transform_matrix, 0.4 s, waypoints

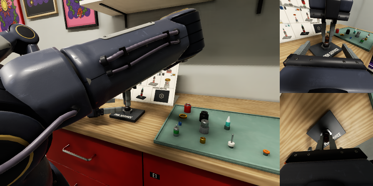R 540 -98 65, 0 0 -100, -60 -80 0, 17. L 502 -61 64, 73 -68 -9, -68 -73 0, 110. Base. Camera 16 -403 288, 87 40 -29, 41 -91 -3
right matrix: 0.799 -0.601 -0.001 0.540 -0.601 -0.799 -0.001 -0.098 0.000 0.001 -1.000 0.065; gripper: 0.017
left matrix: 0.066 -0.683 0.728 0.502 -0.066 -0.731 -0.680 -0.061 0.996 -0.003 -0.094 0.064; gripper: 0.110
base: 0.000 0.000 0.000

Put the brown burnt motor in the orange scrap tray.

right matrix: 0.809 -0.587 -0.002 0.541 -0.587 -0.809 -0.001 -0.097 -0.001 0.002 -1.000 0.096; gripper: 0.011
left matrix: 0.065 -0.683 0.728 0.502 -0.065 -0.731 -0.679 -0.061 0.996 -0.003 -0.092 0.064
